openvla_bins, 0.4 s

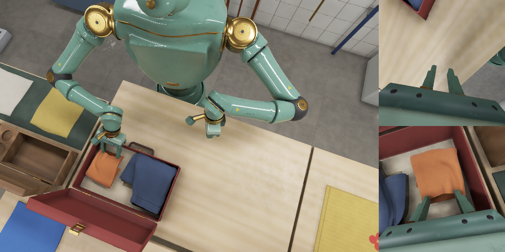R -344 118 1043, -22 75 62, -93 -36 10, 60. L 80 23 939, -3 45 89, -3 -90 44, 28. Base. Camera 1060, 0 -29 -96

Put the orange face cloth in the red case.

128 129 128 128 128 128 139 128 128 128 128 128 128 64 128 128 128
